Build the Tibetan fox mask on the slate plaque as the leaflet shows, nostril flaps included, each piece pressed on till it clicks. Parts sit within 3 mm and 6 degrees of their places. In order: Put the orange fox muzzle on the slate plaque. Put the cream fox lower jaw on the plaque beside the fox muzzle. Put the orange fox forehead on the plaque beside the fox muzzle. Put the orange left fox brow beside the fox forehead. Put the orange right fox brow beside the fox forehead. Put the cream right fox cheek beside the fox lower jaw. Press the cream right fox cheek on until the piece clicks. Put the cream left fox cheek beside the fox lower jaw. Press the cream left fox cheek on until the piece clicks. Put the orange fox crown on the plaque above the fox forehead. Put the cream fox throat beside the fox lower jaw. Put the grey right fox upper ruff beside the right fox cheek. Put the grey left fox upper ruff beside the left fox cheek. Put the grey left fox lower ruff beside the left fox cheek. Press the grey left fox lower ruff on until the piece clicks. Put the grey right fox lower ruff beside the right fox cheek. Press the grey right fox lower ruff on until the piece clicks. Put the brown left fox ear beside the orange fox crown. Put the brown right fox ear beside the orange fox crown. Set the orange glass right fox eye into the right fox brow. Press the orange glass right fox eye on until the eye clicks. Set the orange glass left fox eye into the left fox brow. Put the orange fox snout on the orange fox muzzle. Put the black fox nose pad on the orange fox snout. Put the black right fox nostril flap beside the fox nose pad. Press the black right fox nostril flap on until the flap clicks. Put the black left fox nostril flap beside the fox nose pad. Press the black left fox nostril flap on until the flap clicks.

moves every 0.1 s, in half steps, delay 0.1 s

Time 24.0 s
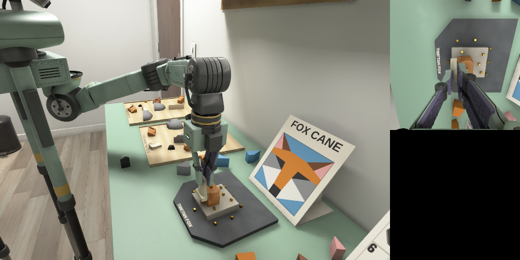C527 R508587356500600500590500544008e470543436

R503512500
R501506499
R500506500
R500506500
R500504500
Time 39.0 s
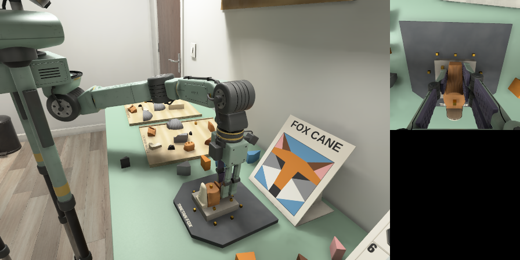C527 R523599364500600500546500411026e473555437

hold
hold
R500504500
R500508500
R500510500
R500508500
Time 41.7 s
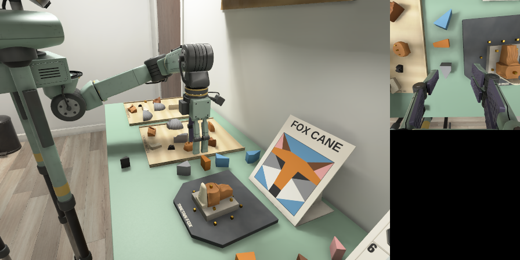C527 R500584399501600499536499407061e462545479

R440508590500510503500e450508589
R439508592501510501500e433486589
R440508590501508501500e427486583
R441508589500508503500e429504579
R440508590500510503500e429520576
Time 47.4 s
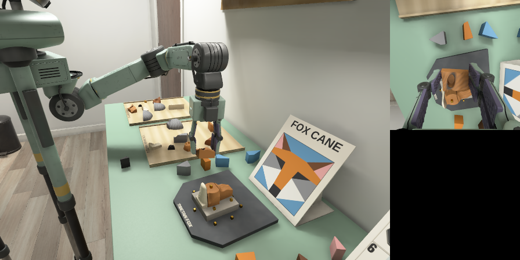C527 R513582380498600500594501534051e466536456

R540526444500464497500e513512436
R526538469500478497500e512522469
R511540489499492499500e507518496
R503528500499498499500
hold
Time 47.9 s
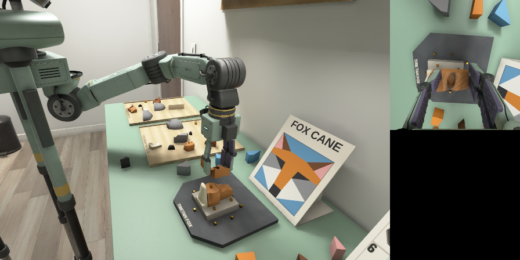C527 R518589372499600500587501550051e469539447

hold
hold
R499516501
R497532500500502500500
R499540499
R501534499
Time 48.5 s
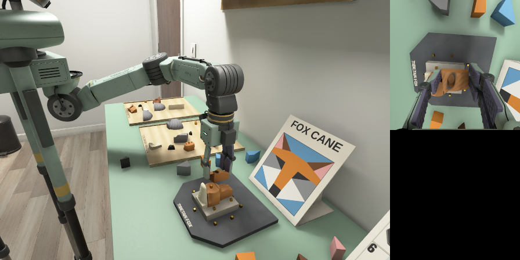C527 R518593372500600500587500550051e469541448

R500524500
R499512499
R499506499
R500506497
R500506500
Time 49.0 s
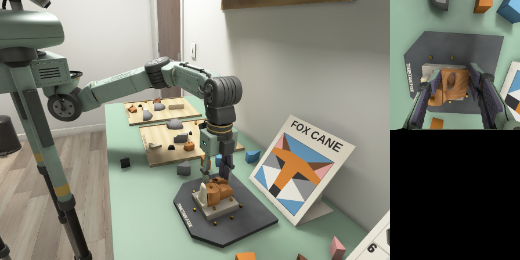C527 R518599372500600500587500549051e470544449

R500506500
hold
hold
R500504500
R500502500
R500500500
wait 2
R500502500
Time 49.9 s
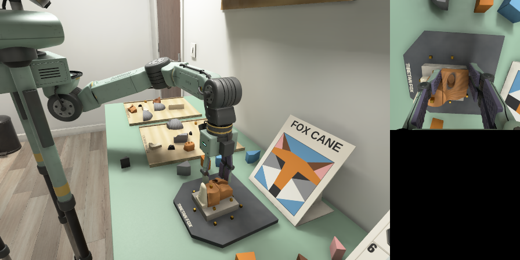C527 R518599372500600499587500550051e470544449

R500504500
R500506500
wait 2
R500508500
hold
R501506499
R499506499
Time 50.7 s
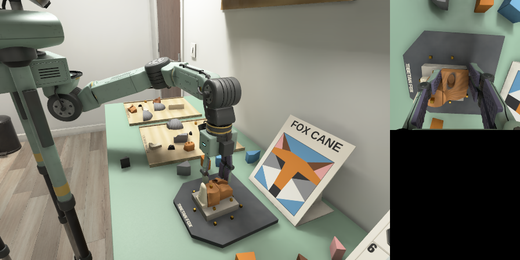C527 R518599372500600499587500550051e470544449

R497506500
hold
R499502501
R499504501
R499506501
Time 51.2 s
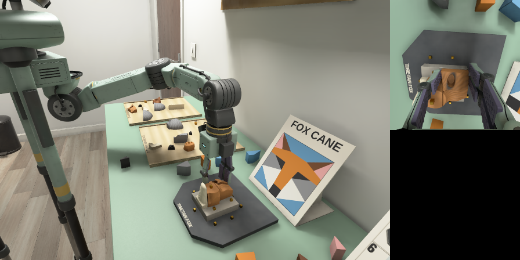C527 R518600371500600499587500550051e471545449

R499506501500500500500
R501504501
R501504501500500500500
hold
R500504500
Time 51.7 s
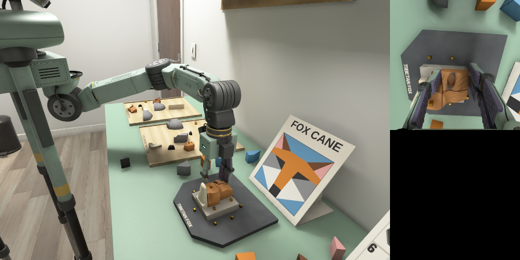C527 R518601371500600499587500550051e471546449

R500506500
hold
R499508501
R500508500500500500500
hold
R500506500500500503500
R500500500500500500500
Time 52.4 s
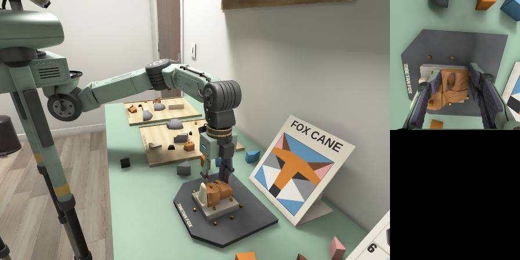C527 R518601371500600499587501550051e471546449

hold
hold
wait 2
R500500500500500500514
R500500500500500500506
hold
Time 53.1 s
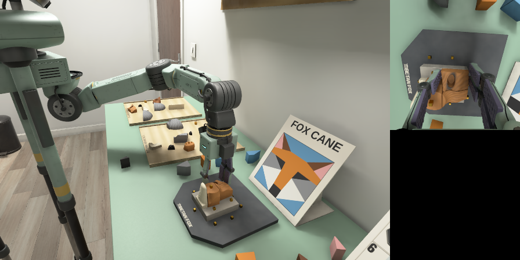C527 R518601371500600499587501550054e471546449

hold
R500488500
R500464500
R499442504
R493432510500502500500e489466503
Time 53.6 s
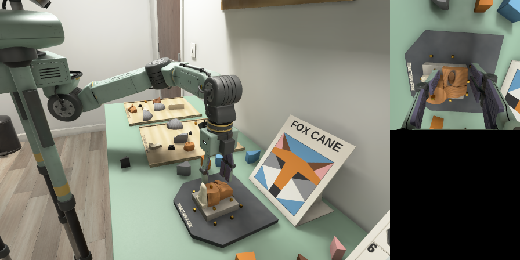C527 R518596371500600499587501550057e470545449

R480444528500508500500e484466527
R464458552500516500500e480472559
R450478575500520500504e475482586
R443492587501522501500e471492599
R439500594501524501500e464498606
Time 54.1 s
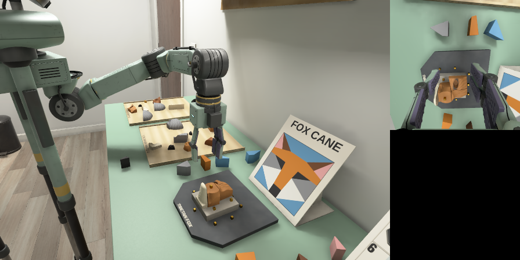C527 R509585384501600499592500539060e466537460

R439504592500526503500e458500600
R437504590500526503500e454504596
R437504593501524501500e448508593
R437504593501524501500e444516592
R436506594500526503500e439520589
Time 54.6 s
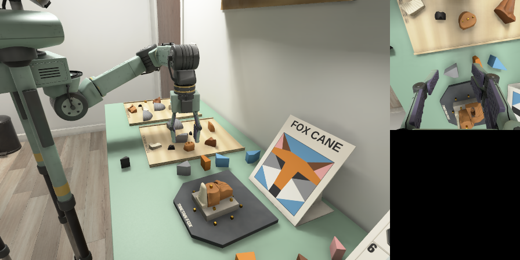C527 R493586409501600499598499517061e454537487

R437504593500526503500
R437504593503524503500
R437504596503524503500e426528573
R437504593501526501500e419534572
R437504593501526501500e402516566
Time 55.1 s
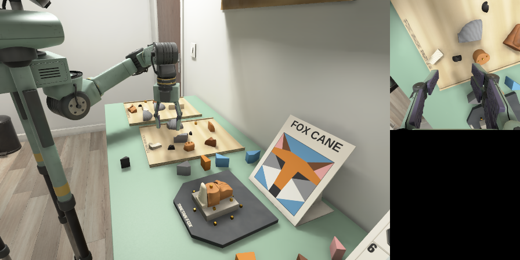C527 R476586434500600499600499494061e436544510

R439504592500524503500e391504557
R436504594500524503500e381504550
R437504593501526501500e375504542
R437504596501526501500e364496530
R437502593501524501500e360492517
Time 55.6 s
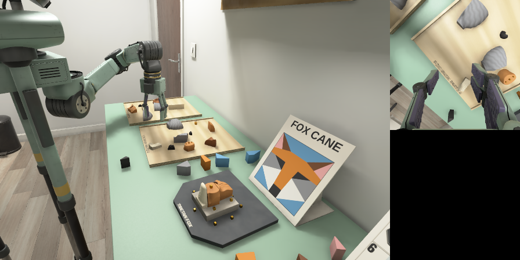C527 R458588461500600499595499469061e398547526

R437502593501524501500e361500508
R439504592501524501500e367502496
R439504594501524501500e367500485
R436504594501526501500e367490471
R437502590501526501500e380494464
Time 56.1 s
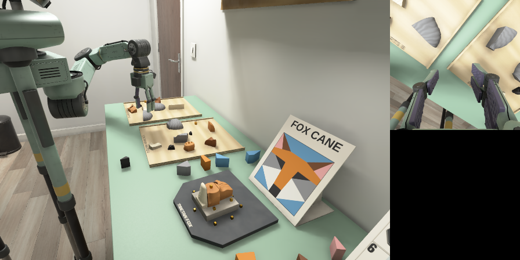C527 R443588483500600499587499451061e369547526

R439502592501524501500e391494458
R439504592500524500500e403494453
R439504592500524500500e414502456
R439504592503524500500e430504457
R441506592503524500500e441504460
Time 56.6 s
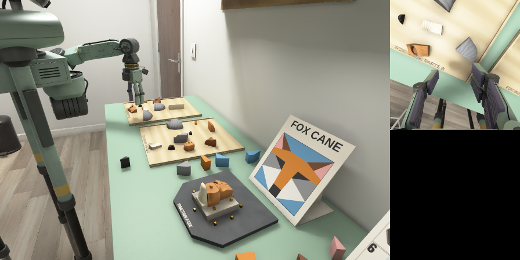C527 R426589508500600499574499432061e340547515

R444516583501522501500e452518471
R453530569501520501500e466536486
R470540546503514500500e480538494
R487542524e486530497
R497532508501502501500
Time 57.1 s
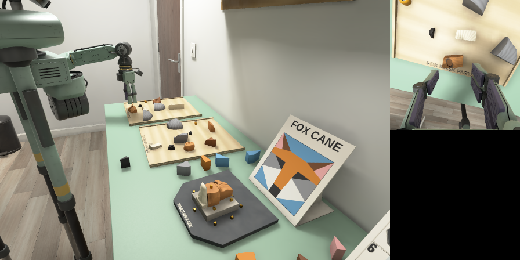C527 R414596526500600500561499421061e328554508

R501516501
hold
R500500500
hold
R499508501500504500500
R500524503501508499500
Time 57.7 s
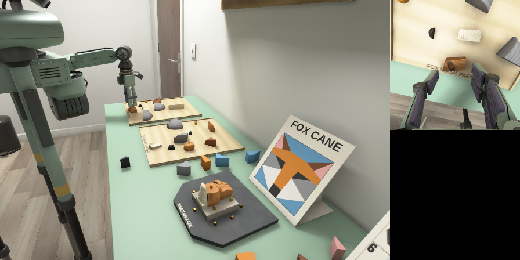C527 R414599526500600500561500421061e327556509

R500536503501508499500
R501538501e494520500
R500530500500502500500e496510499
R500514500
R500506500
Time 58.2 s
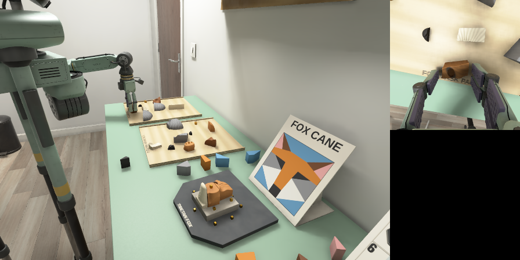C527 R414607527500600500557500418061e326561509

hold
R500500500
R500498500500500500482
hold
R500500500
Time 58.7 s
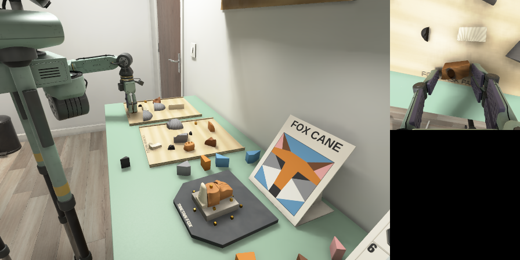C527 R414608527500600500557500418057e326561509

hold
hold
hold
hold
hold
R500484500
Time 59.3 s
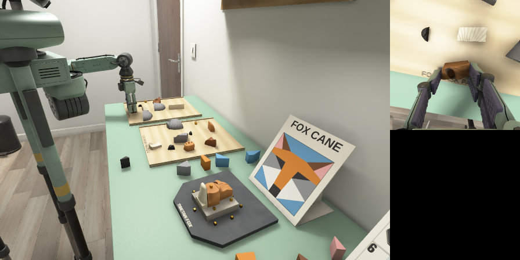C527 R414608527500600501557500418051e326561509

R500466500
R500450500
R500444500e507468499
R500446500e506468497
R500456500e504476499
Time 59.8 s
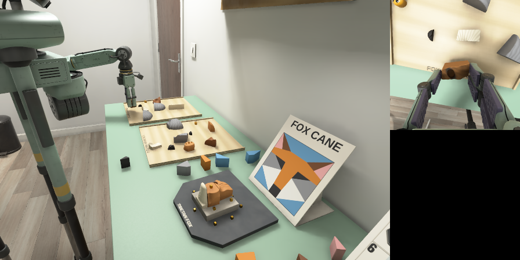C527 R414598527500600501557500418051e327556509

R500474500
hold
R500500500
hold
B500499499
B497494489
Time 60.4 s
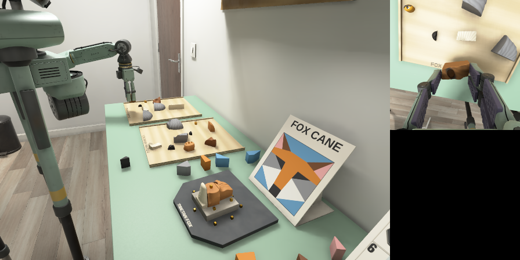C527 R414592527500600500557500418051e328553508

B491485473
R501498496500500500500 B484476456
B481471447
B481471446
B484476455
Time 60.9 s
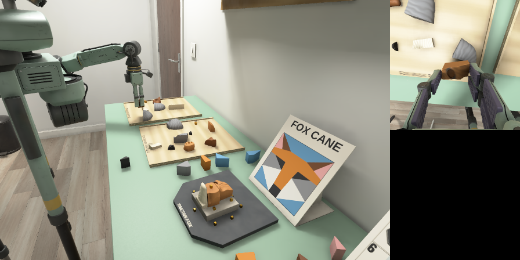C527 R435592501500600500544500410051e348553496

B491485472
hold
hold
hold
R500500500
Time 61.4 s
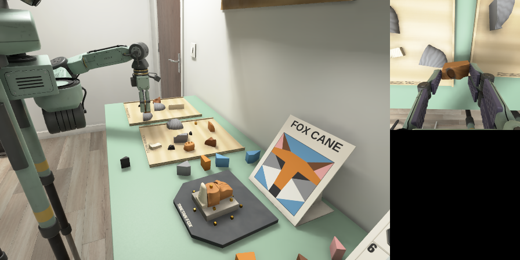C527 R441592492500600500539500408051e354553491

hold
hold
hold
hold
R511496480500494500500
R526492458500486500500
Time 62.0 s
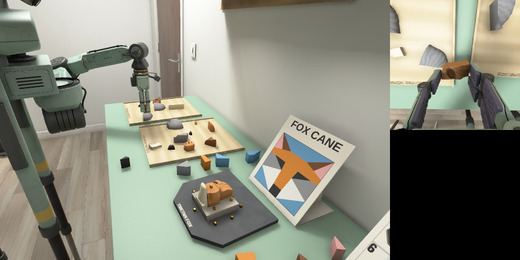C527 R441592492500600500540500408051e353553491

R541488437500480500500e540462509
R551486421500474500500e552450510
R556486411500472500500e562446509
R556486411499472499500e569446505
R556484408499470499500e575450505
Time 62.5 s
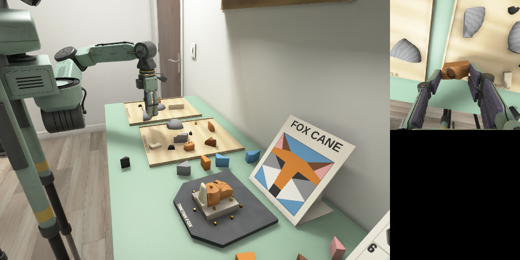C527 R453589473500600501558501419051e365543494

R557484407499468499500e590472512
R557486410499470499500e602496518
R559486411499472499500e609500513
R559486408499470499500e616500506
R556488408500470500500e619502498
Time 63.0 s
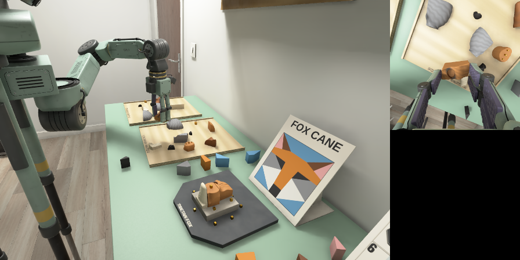C527 R469585448500600501578501438051e390536496

R556490408500470500500e616494487
R559492408499470499500e615494477
R557492410499470499500e612500471
R557492410499470499500e616510464
R559494408499470499500e608502453
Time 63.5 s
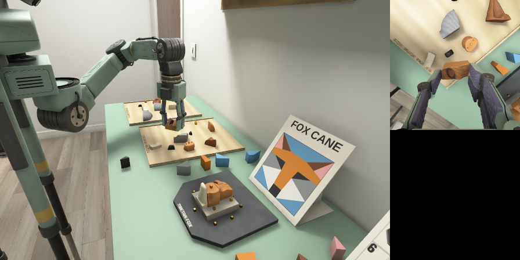C527 R484583424499600501592501462051e422535491

R557494410499470499500e604506446
R556494408500470497500e594498438
R557496410500470497500e582490433
R559496408499470499500e585504427
R557496407499470499500e581506423
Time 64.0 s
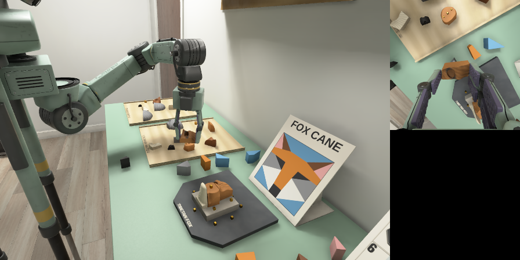C527 R499581399499600501599501489051e449534476

R557498410499470499500e566494418
R559496408500470497500e557486413
R557494410500472497500e557504413
R559496408499470499500e560518407
R559502411499470499500
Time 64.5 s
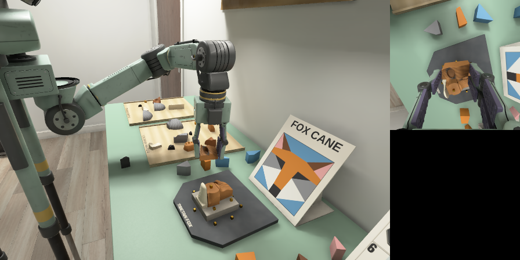C527 R514580374499600501599501516051e467534453

R554508416500472497500
R546520427500476497500
R536536448500482497500
R523544472499490499500e511516475
R510540490499496499500
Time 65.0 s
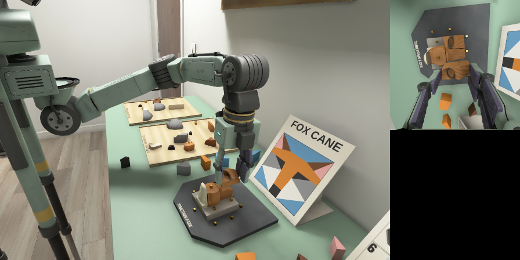C527 R526586355499600501593501537051e478539431

R503522500
hold
hold
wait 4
R499500501
hold
